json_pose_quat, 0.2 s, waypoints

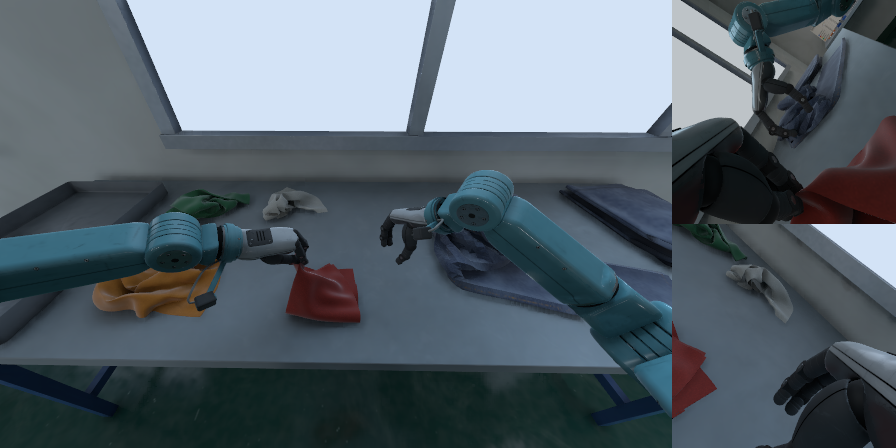R 551 -130 93, -6 16 -99, 94 34 0, 42, tips 15 18 124, 21 75 125, 4 75 125. L 515 77 102, 36 -33 -87, -23 88 -42, 0, tips 15 -43 124, 22 -53 127, 5 -43 123. Base. Head 0 40. Camera 198 0 466, 77 0 -64, 0 -100 0
{"right": {"position": [0.551, -0.130, 0.093], "rotation": [0.070, -0.573, -0.816, -0.047], "gripper": 0.042, "thumb": [0.015, 0.018, 0.124], "index": [0.021, 0.075, 0.125], "middle": [0.004, 0.075, 0.125]}, "left": {"position": [0.515, 0.077, 0.102], "rotation": [0.156, -0.151, 0.956, -0.196], "gripper": 0.000, "thumb": [0.015, -0.043, 0.124], "index": [0.022, -0.053, 0.127], "middle": [0.005, -0.043, 0.123]}, "base": [0.000, 0.000, 0.000], "head": [0.000, 0.699]}

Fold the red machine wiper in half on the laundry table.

{"right": {"middle": [0.004, 0.076, 0.125]}, "left": {"position": [0.515, 0.076, 0.102], "thumb": [0.019, -0.072, 0.110], "index": [0.019, -0.030, 0.116], "middle": [0.005, -0.037, 0.120]}}
